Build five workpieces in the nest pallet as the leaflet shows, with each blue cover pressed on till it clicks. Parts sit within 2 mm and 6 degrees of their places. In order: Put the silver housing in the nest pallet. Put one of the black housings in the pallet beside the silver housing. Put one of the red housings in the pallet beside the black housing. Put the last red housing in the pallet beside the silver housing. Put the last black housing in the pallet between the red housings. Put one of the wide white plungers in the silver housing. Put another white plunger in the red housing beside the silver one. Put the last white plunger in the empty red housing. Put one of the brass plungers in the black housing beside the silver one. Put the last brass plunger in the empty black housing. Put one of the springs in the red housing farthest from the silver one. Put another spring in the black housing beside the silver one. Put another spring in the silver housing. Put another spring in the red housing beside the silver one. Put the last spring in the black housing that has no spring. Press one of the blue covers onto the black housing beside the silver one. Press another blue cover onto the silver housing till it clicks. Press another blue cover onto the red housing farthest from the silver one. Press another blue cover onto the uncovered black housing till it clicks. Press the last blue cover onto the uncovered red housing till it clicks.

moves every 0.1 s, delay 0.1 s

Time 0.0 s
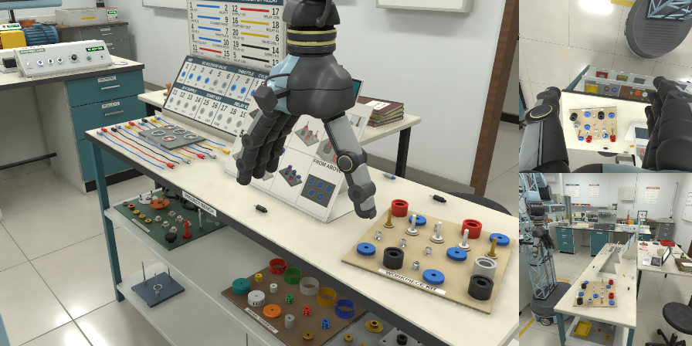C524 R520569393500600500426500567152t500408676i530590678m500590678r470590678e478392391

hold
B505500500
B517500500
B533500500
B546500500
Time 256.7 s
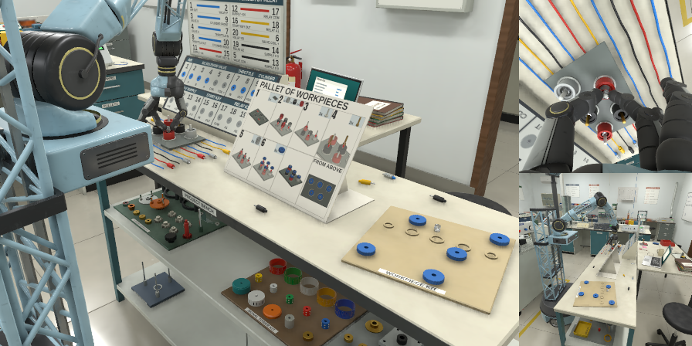C524 R422626637494600499401493487008t500483676i530600674m500515678r470600674e454478557

Rt500504498m500495498
Rt500501500m500499500
Rt500499500m500501500
hold
Rt500499500m500500499
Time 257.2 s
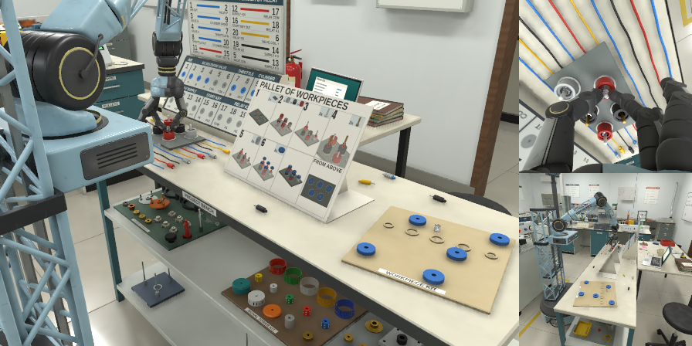C524 R423626637493600499401493487010t500483677i530600674m500516679r470600674e454478557

Rt500498500m500501500
Rt500496500m500504500
Rt500493499i500510494m500506499r500510494
Rt500495499i500516490m500504499r500515491
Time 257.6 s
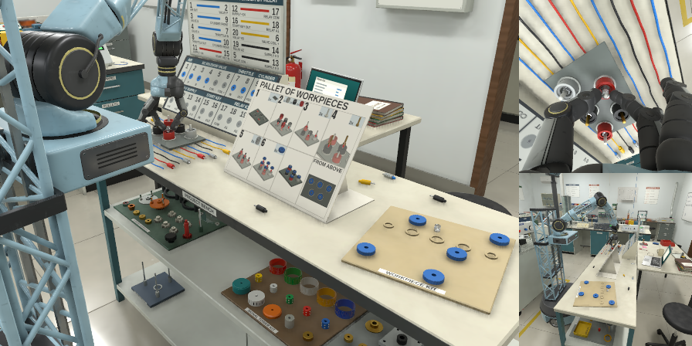C524 R423626637493600499401493487013t500481677i530600674m500518679r470600674e454478557

Ri500518488r500516490
Rt500499500i500514490r500513491
Ri500510492m500499500r500511492
Rt500501500
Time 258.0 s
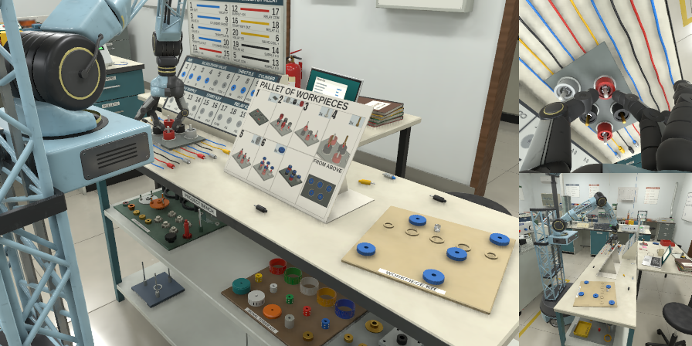C524 R422626637493600499401493487022t500476676i530618663m500522678r470616664e455478557

Ri500504497r500505496
hold
R500499499i500501499r500501499
R500496499
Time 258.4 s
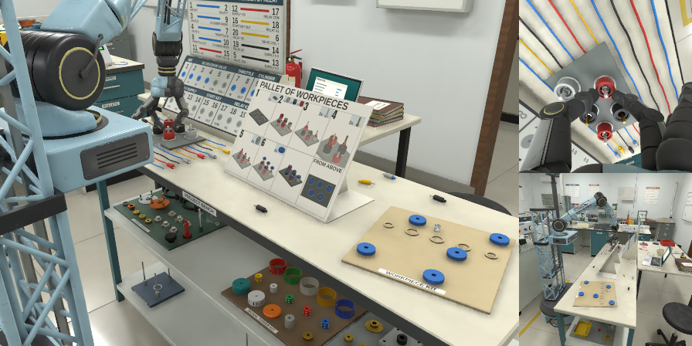C524 R422626637493600499401493487020t500477676i530625657m500521678r470624657e455478557

R500492499
R500487500i500503497r500502498
R500481499
R502475497
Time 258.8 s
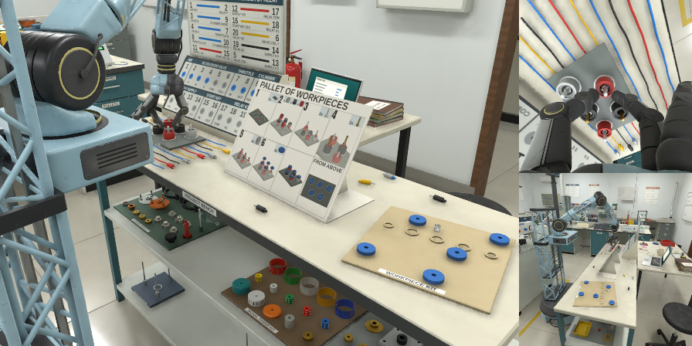C524 R422623636493600499401493487020t500477676i530621660m500521678r470623659e454476556

R505473491
R512475482
R518480471i500504496
R525488462
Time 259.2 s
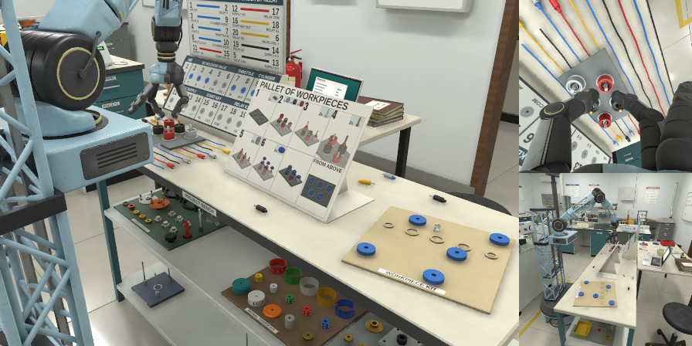C524 R425613633494600500401494487020t500477676i530622659m500521678r470623659e456468549

R529495454i500503497
R533499447499501500500
R536499442499502500500
R541498436499503500500i500503497
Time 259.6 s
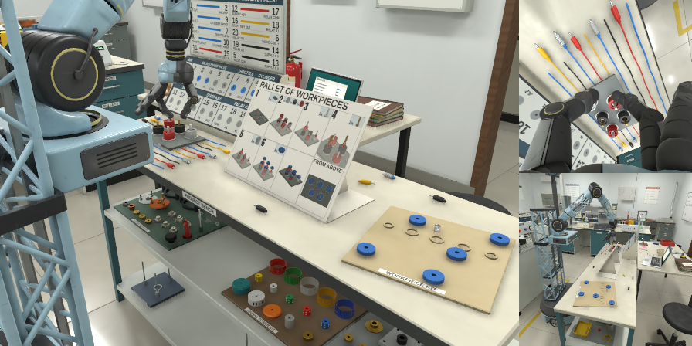C524 R436609614494600500401494487020t500477676i530622660m500521678r470623659e462458536

R544497432
R545497432500503500500
R544498435500503500500
R543497438499503500500i500503497
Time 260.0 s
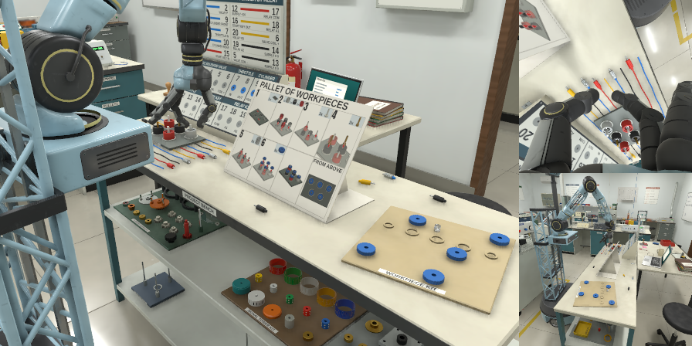C524 R452609590494600500401494490020t500477676i530621661m500521678r470623659e468448517

R543496440499503500500
R544497441499503500500
R544499442499503500500i500503497
R544502441499503500500
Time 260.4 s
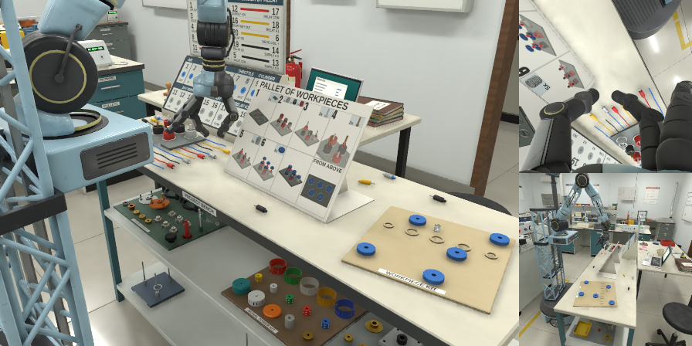C524 R470607564494600501400494495020t500477676i530620661m500521678r470623659e473441497

R544503440499504500500i500503497e509495462
R543502441499504500500i500503497e507496463
R542500444499503500500i500503497
R543500445499503500500i500503497
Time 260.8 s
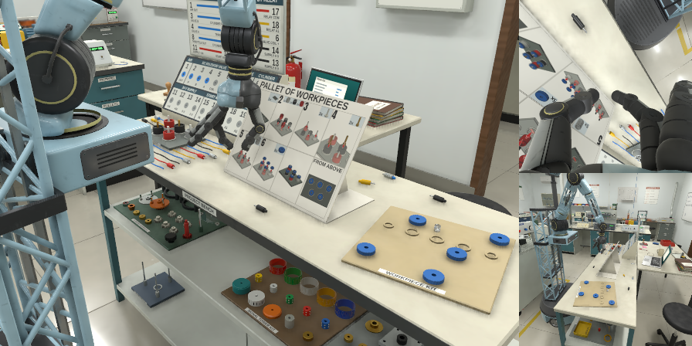C524 R490608537493600501400493500020t500477676i530618663m500521678r470623659e477439480

R545499446499503499500
R546500445499504499500i500505496
R548500444500504499500i500506495
R552501444500504500500
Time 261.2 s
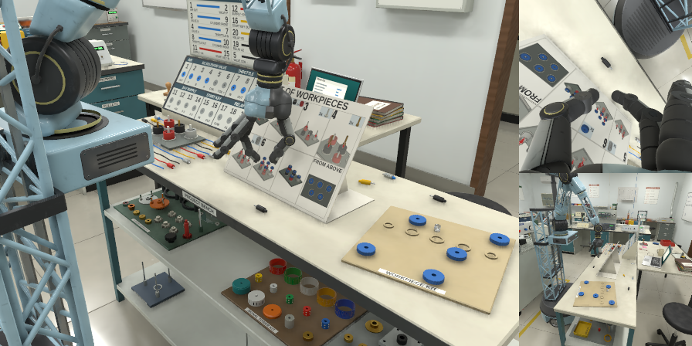C524 R507608516493600501400493504020t500477676i530615665m500521678r470623659e481439463

R555502446499503500500i500505496
R559502449499503499500i500505496
R562501452499503499500
R565500457499503499500i500503497
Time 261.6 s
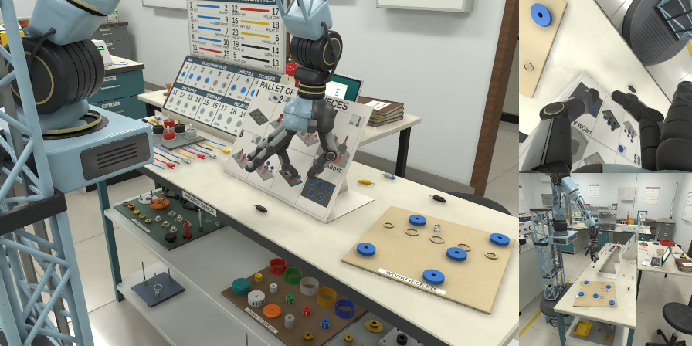C524 R532608491493600501401493509020t500477676i530621660m500521678r470623659e487444446

R568500464500503499500i500503497
R571502475500503499500
R572504485499503499500i500504496
R572505496499503499500
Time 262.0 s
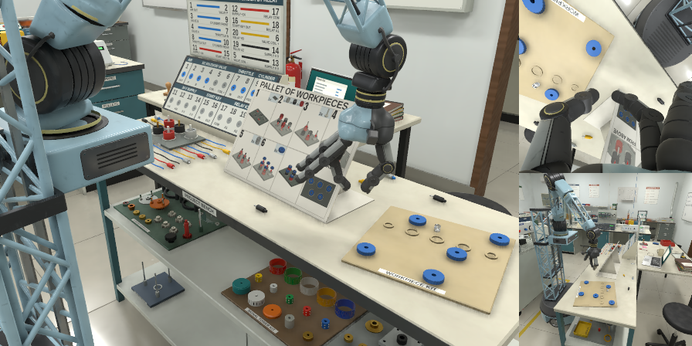C524 R560608475493600502401493514020t500477676i530622660m500521678r470623659e496455434

R570505505
R567505510499502499500
R564507512
R553514512500501498500
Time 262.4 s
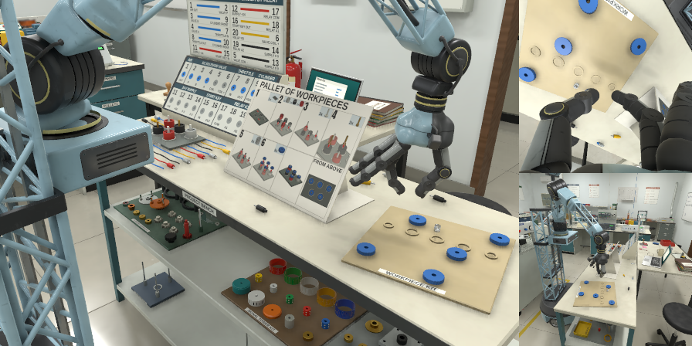C524 R586610474492600502402492516020t500477676i530622660m500521678r470623659e510471435

R536524509
R520531505
R508532504
R502528503
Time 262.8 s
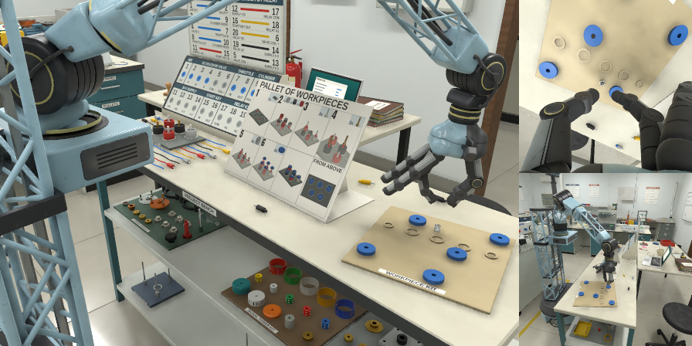C524 R606619477493600502402492518020t500477676i530622660m500521678r470623659e521487439

R500521502
R500515501
R499509501
R498504501
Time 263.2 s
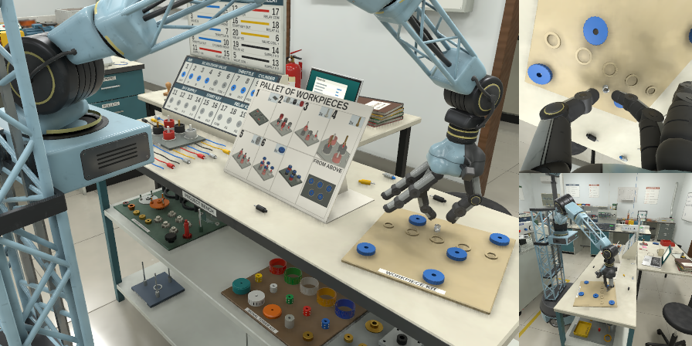C524 R606629477494600501402493518020t500477676i530622660m500521678r470623659e523493440

R499501501
hold
hold
R499501500
R499502501
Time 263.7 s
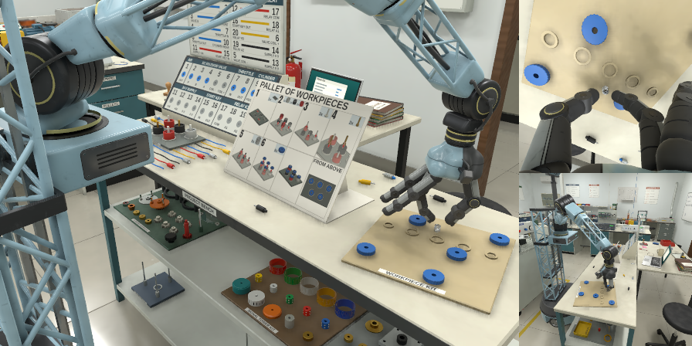C524 R606630477494600502402494518020t500477676i530622660m500521678r470623659e524493440

R499504501
R499506501
R499508501
R499508501
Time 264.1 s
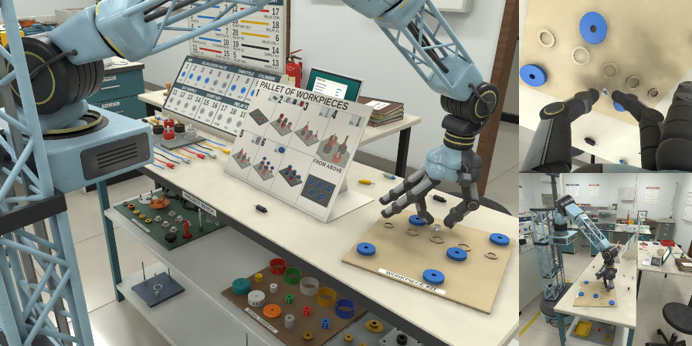C524 R606632478494600502402494518020t500477676i530622660m500521678r470623659e524494441

R499506501
hold
R500501500
hold
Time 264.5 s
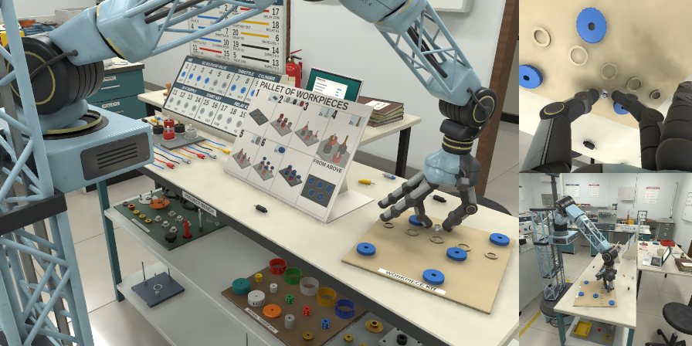C524 R605634478494600501402494518020t500477676i530622660m500521678r470623659e525495441

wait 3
R500499500t500502500i500503497m500499500r500502498
Rt500505500m500496500
hold
Rt500505500m500496500
Rt500505500m500496500
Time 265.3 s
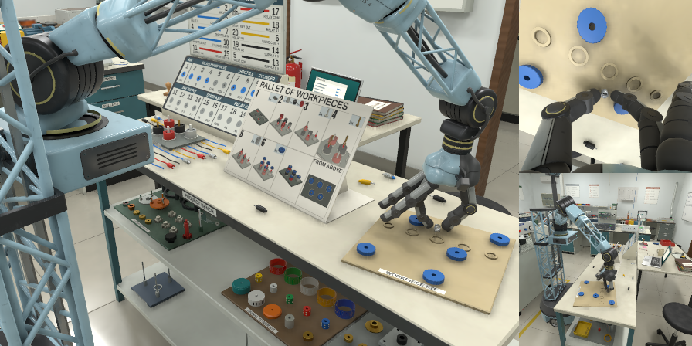C524 R605634478494600502402494518014t500480676i530621660m500518678r470622659e525495441

Rt500505500m500496500
Rt500501500m500499500
Rt500503499i500502498m500495498r500501499
Rt500504498i500498502m500493497r500497503
